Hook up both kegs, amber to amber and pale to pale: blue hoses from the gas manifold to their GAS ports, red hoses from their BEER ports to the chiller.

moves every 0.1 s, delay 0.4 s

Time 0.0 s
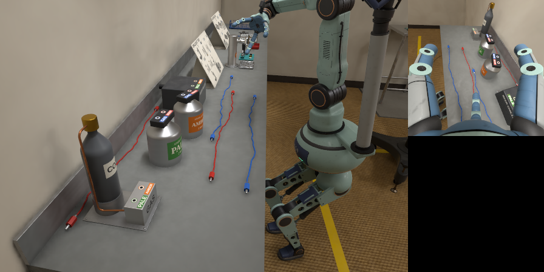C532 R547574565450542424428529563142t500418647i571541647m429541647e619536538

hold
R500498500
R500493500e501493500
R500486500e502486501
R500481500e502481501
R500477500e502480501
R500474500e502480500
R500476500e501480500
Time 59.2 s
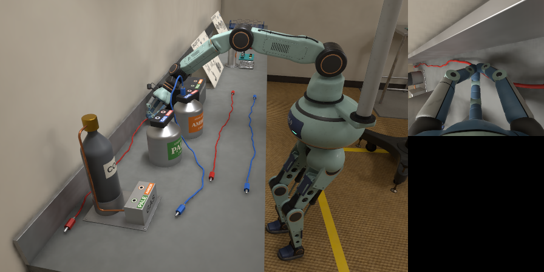C532 R431663558443572460559570541000t500495648i507504649m493503650e538573563

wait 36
R501495500
R503489500
R505482501
R507476502
R512470504
R517465506500501500500
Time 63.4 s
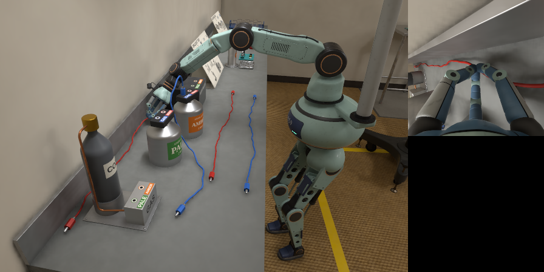C532 R432662558443572460559570541000t500495648i507504649m493503650e538572563

R523465509500502499500
R528470512500503499500m518489489
R532476514500504499500
R536481515500505499500
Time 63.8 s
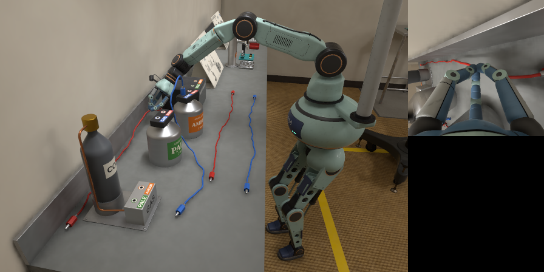C532 R436650559442571461559570540000t500495648i506504649m494504649e541562563

R539486514500504500500t500501499i497498498m503498497
R540488513500504500500t500500499i498499498m502499497
R541491510t500500498
R543492507
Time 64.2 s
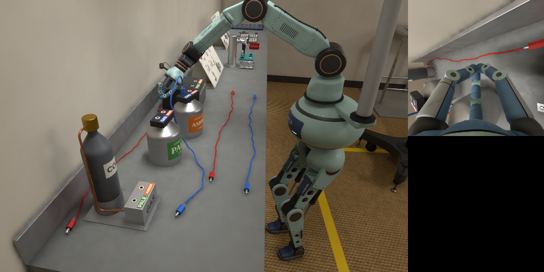C532 R449638565440572464561570537000t500495648i506504649m494504650e550544564

R543494505t500503498i494497497m506497497
R543496505500500500500t500505498i492496496m508496496
R542497506499499500500t500505498
R542497509499497500500
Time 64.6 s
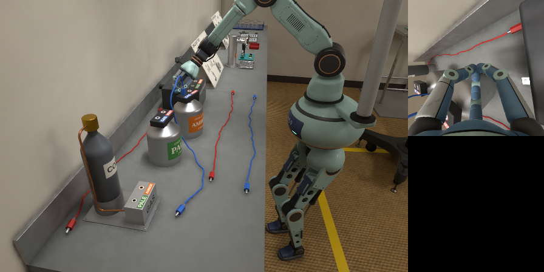C532 R467633569438571467563570534000t500494647i507504649m492504649e560530565

R540498515500493500500i493496496
R538498520500488500500t500504498
R534499526499485500500m507497496
R531500531499483500500i494497496
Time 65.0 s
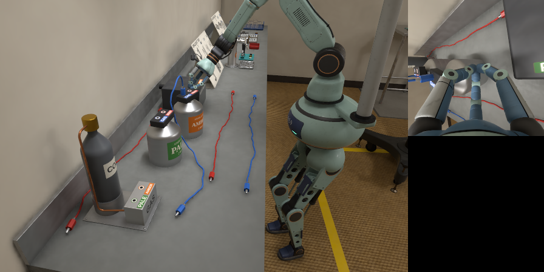C532 R486631572438570466562571534000t500494647i507504648m493504648e570521566

R527502535499482500500
R523504536499481500500
R518506538500481500500
R514509538500481500500
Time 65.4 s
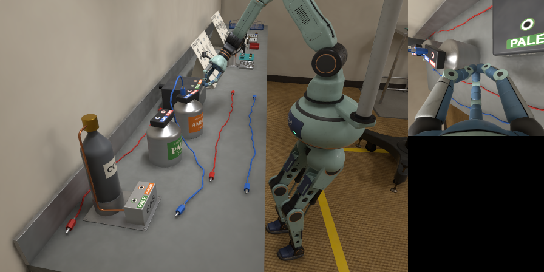C532 R502630581444570455554572544000t500494647i507504648m493504648e576518573

R513518534500483499500
R513527526500485499500
R511534509501489500500t500503497
R509539494501492500500m506497496
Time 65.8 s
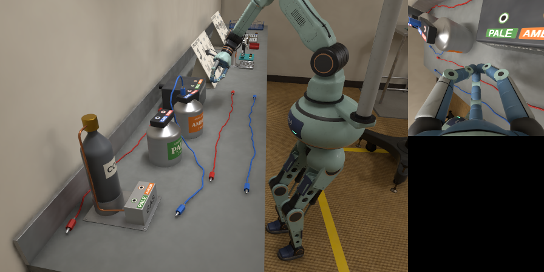C532 R512632596458569441539572557000t500494647i507505648m493504648e577525586

R508539485501493499500t500503498
R508539483502494499500i494497497
R507538483502495500500
R507535483501496500500t500503498m506498497
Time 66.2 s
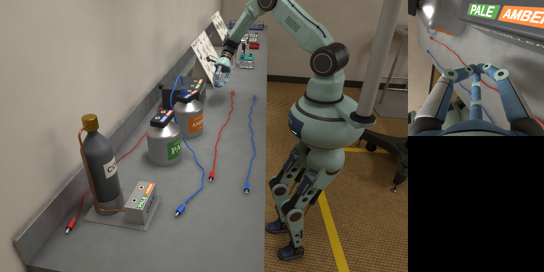C532 R518646604472570434527572564000t500494646i507504648m493504648e571541598

R507528486501498499500i494498497
R505520490501499499500
R503513494501499500500
R502509496
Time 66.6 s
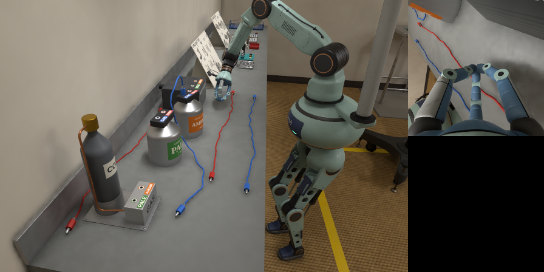C532 R520661597478571433522571567000t500494646i507504647m493504647e567547599

R501504498
R500501499
hold
hold
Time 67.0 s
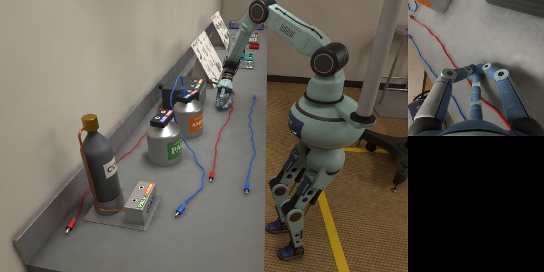C532 R522669593479572433521570568000t500494646i507505647m493504647e565552599

R499486500500503500500t500502499i495498497
R497470499500506500500t500497499i499500498m501501498
R494453495500512500500t500489500i507505499m493505499
R488442489500517500500t500483501i513508500m488508500
R477442480500520500500t500486501m488507501
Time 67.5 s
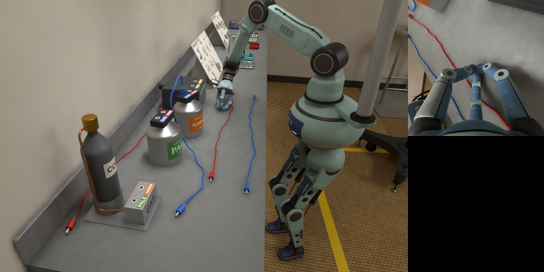C532 R522670593479572433521570569000t500494646i507505647m493504647e564552599

R467449472500522500500
R456460467500524500500t500498500i503501500
R448472466500523500500t500501500m499500500
R438482471500520499500
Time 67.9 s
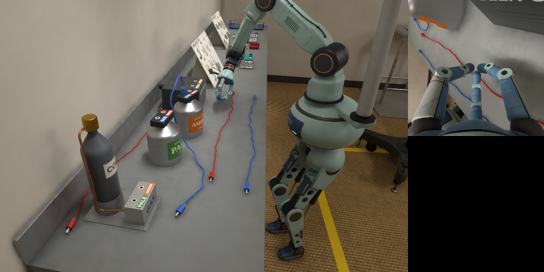C532 R519651591468572438533569564013t500484646i511508646m489508646e571535592

R431492477501516498500
R426503481502512498500m501499499
R428515485502508497500
R429528488503504495500t500501501i499499500
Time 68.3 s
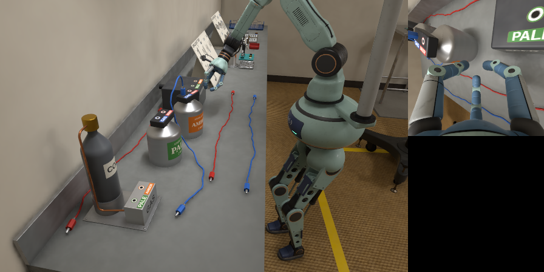C532 R500633577449573453553569550030t500477646i519512647m481512647e574520573

R435538490505500494500t500501500
R449545494505498495500m500499500
R463547497504498496500
R477540500503499497500
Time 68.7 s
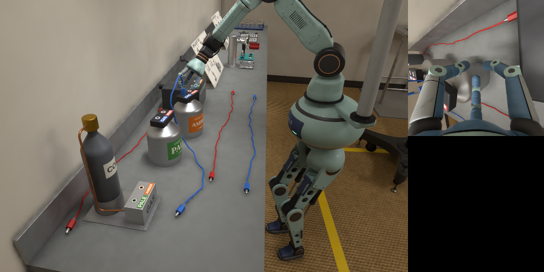C532 R470633569445576465565565540028t500478646i519512647m481511647e562528565

R488529501
R494520501502500499500
R496514501
R497509501
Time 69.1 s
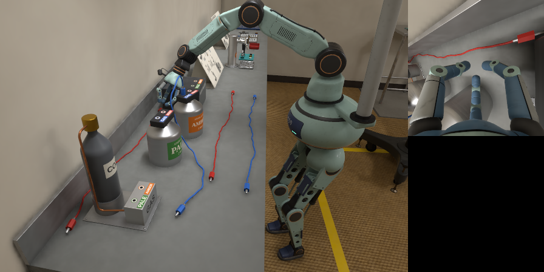C532 R447651566453583469570556545026t500479646i518511647m482511646e545552563

R498506501
R499503501
hold
R501500500500499500500
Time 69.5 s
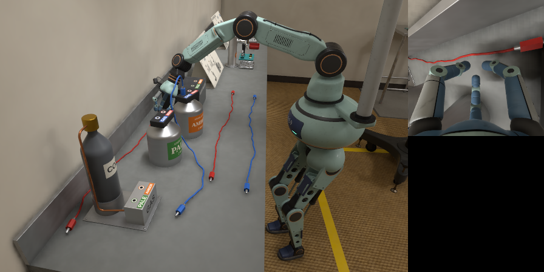C532 R443660566455585471571553546026t500479646i518511647m482510646e541562563

hold
R500500500
R498501501
R491505503
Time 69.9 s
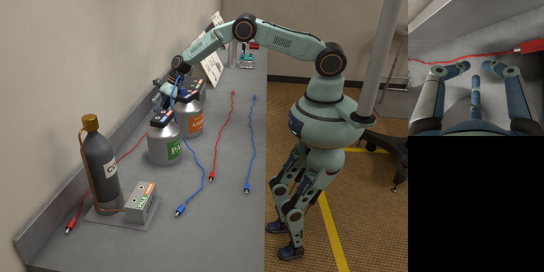C532 R443662567455584471571554546026t500479646i518511647m482510646e541563564

R484509505500501500500
R484513505
R488513503
R493511502
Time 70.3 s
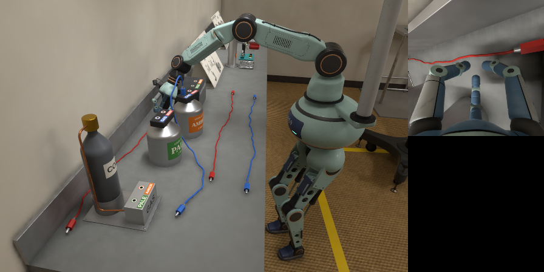C532 R443662567456585470570553547026t500479646i518511647m482510646e541564564

R497508501501500500500
R500505500
hold
hold
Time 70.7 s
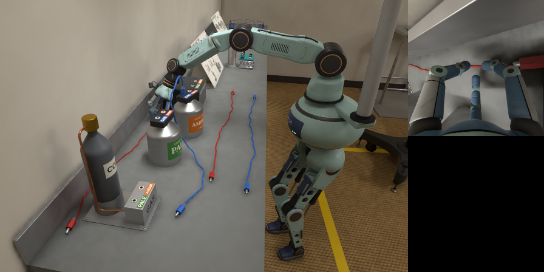C532 R436667569456585471571553546026t500479646i518511647m482510646e538577565

hold
R499501500499500500500
R499503499
R500505499
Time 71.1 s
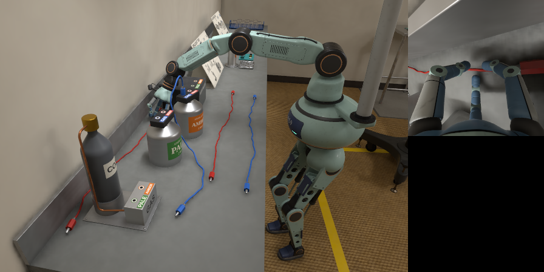C532 R436669569456585471571553547026t500479646i518511647m482510646e538578565

R500505499
R500505500
R500500500
Ri501502501m500502501
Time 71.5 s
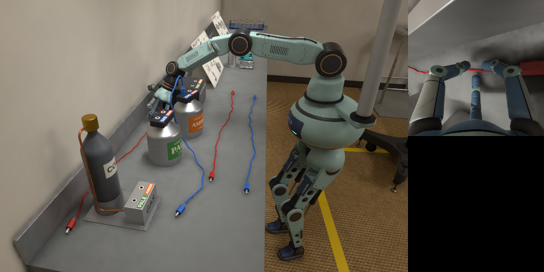C532 R436670569456585471571553546026t500479646i518510647m482510646e538579565

hold
hold
hold
hold
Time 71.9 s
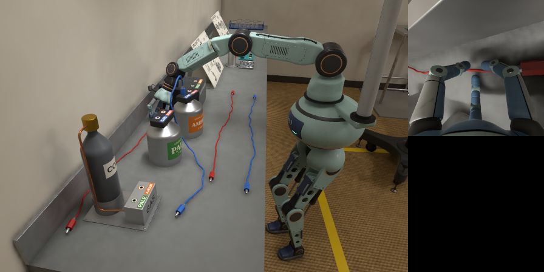C532 R436670569456585471571553546025t500479646i518510646m482510646e538579565

Rt500504500i496498500m504498500
R501501501
R502501501t500504500i495498500m505498500
R502501501t500504500i495498500m505498500
R502500501t500504500i495498500m505498500
R502500501t500504500i495497500m505497500
R501500501t500504501i495497500m505497500
R500500501t500504500i495497499m506497499
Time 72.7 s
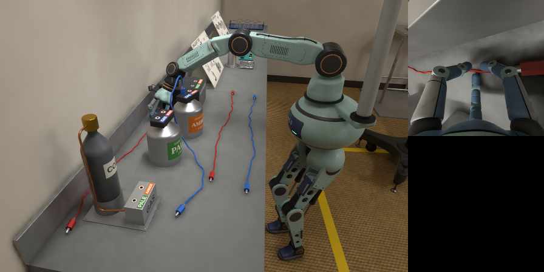C532 R436670569456585471571553546017t500483646i514508647m486508647e538578565

R500500500t500505500i494497499m507497499
R499501496t500506500i493497499m508497499
R498501491i493497499
R497502486500499500500t500505500i497500498m509497498
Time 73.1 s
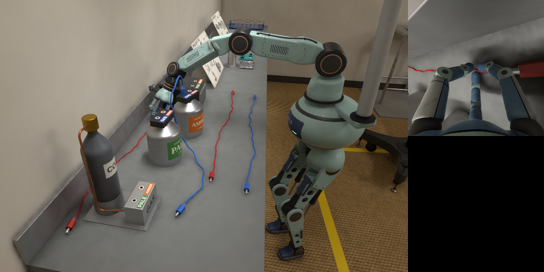C532 R437670569456585471571553546009t500488646i511506647m489505648e538578565

R496502481499498501500t500507499i497500498m509497497
R495502476498496502500t500504499i494498498m507498497
R494502473497493504500t500507496i487494494m512495493
R494502471496490505500t500513492i479489488m519490487
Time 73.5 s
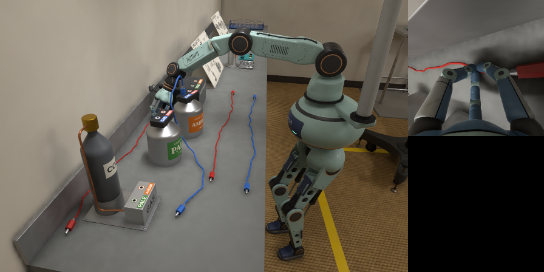C532 R437670568456585471571553546002t500493647i509504649m491503649e538578564

R494501471496489505500t500519488i473486481m527486480
R494500473496490504500t500519488i473485481m528485480
R494499476496492504500
R496500481497495503500i474486481
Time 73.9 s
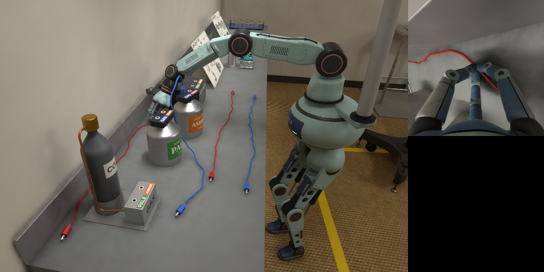C532 R435670558455582466566557550000t500494648i509504649m492503649e537579561

R498500487m528486479
R499500493
hold
hold
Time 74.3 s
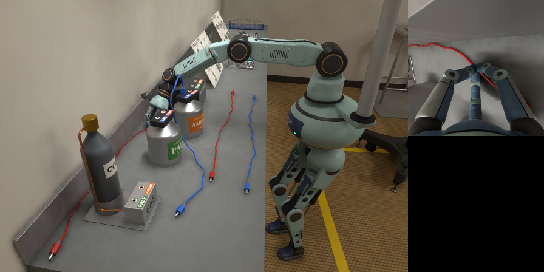C532 R432670545456577454554564555000t500495647i507503648m493502649e536585557

hold
hold
hold
hold
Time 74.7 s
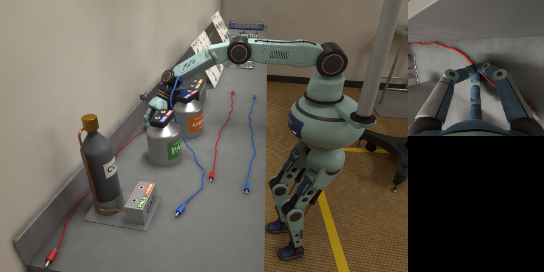C532 R431670542456576453553565555000t500495647i507503648m493503649e535585557

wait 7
Rt500515490i477487483m525487482
Rt500503495i490495491m511495490
Rt500490499i505503497m496504496
R500499500t500486500i510507499m490508498
Ri511508500m489509499
R500500500
Ri503502500m496502500
hold
